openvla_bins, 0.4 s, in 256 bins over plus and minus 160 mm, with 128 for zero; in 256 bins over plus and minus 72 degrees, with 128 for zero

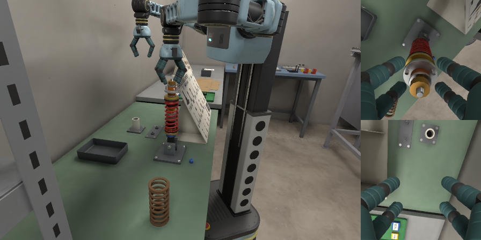R -193 -341 1037, -3 91 40, -100 -4 1, 50, tips 19 -33 131, 19 33 131, -19 33 131, -19 -33 131. L -39 -160 795, -3 91 40, 93 -12 35, 38, tips 18 27 131, 19 -27 131, -19 -27 131, -19 27 131. Base. Camera 511, 3 -91 -40

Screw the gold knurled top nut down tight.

128 128 128 128 128 128 114 128 128 128 128 128 128 128 128 128 128 128 128 121 131 121 130 64 100 86 128 128 128 128 128 128 128 128 128 128 128 128 128 128 128
